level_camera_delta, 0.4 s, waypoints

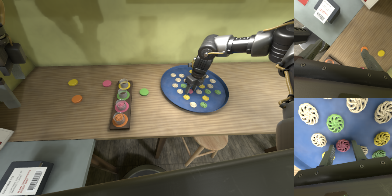R 277 526 482, 0 100 0, 88 0 48, 48. L -352 217 208, -26 95 -15, -50 0 87, 110. Base. Head -9 52. Camera 544, 0 78 62, 100 0 0

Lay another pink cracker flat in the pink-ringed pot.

R500498500500500500488 L499501501500500500500 B500500500
